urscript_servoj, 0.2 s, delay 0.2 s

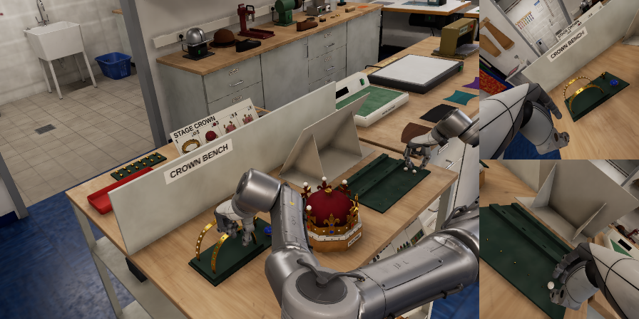R joints 75 94 -120 119 12 -23 94, 537 -442 905, 0 0 -100, 99 10 0, 21, tips 16 32 134, 26 69 136, 6 69 136, -11 43 71. L joints 45 99 -47 129 67 -57 56, 568 424 1101, 0 0 -100, -100 0 0, 16, tips 15 -28 134, 17 -73 135, 7 -47 80, -11 -44 71. Torso joints 756. Base. Camera -81 898 1797, 68 -53 -50, -66 -74 -11
servoj([1.3028, 1.6378, -2.0890, 2.0700, 0.2032, -0.3950, 1.6360]) # right
rq_move(204) # right
set_thumb([0.016, 0.032, 0.134]) # right
set_index([0.026, 0.069, 0.136]) # right
set_middle([0.006, 0.069, 0.136]) # right
set_ring([-0.011, 0.043, 0.071]) # right
servoj([0.7932, 1.7202, -0.8148, 2.2477, 1.1608, -0.9897, 0.9746]) # left
rq_move(216) # left
set_thumb([0.015, -0.028, 0.134]) # left
set_index([0.017, -0.073, 0.135]) # left
set_middle([0.007, -0.047, 0.080]) # left
set_ring([-0.011, -0.044, 0.071]) # left
set_torso([0.756])
set_base([0.000, 0.000, 0.0000])

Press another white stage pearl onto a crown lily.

servoj([1.2612, 1.5958, -2.0850, 2.0243, 0.1072, -0.3855, 1.7327]) # right
rq_move(205) # right
set_thumb([0.015, 0.032, 0.134]) # right
set_index([0.025, 0.069, 0.136]) # right
set_middle([0.006, 0.070, 0.135]) # right
set_ring([-0.011, 0.044, 0.071]) # right
servoj([0.7947, 1.7219, -0.8137, 2.2482, 1.1639, -0.9906, 0.9736]) # left
set_index([0.016, -0.073, 0.135]) # left
set_torso([0.755])
